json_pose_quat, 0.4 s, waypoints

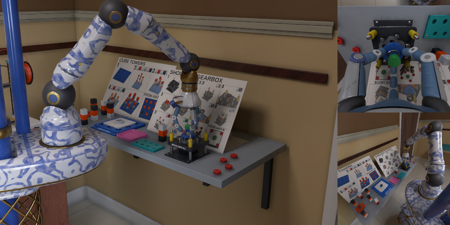R 514 -103 103, 0 0 -100, 12 99 0, 43, tips 0 -30 146, 26 15 146, -26 15 146. Base. Camera -137 -1352 583, 40 87 -28, 91 -41 0
{"arm": {"position": [0.514, -0.103, 0.103], "rotation": [0.000, 0.059, 0.998, 0.000], "gripper": 0.043, "thumb": [0.000, -0.030, 0.146], "index": [0.026, 0.015, 0.146], "middle": [-0.026, 0.015, 0.146]}, "base": [0.000, 0.000, 0.000]}

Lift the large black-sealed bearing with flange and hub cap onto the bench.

{"arm": {"position": [0.513, -0.103, 0.095], "rotation": [0.002, 0.059, 0.998, 0.000], "gripper": 0.031, "thumb": [0.000, -0.026, 0.146], "index": [0.022, 0.013, 0.146], "middle": [-0.022, 0.012, 0.146]}}
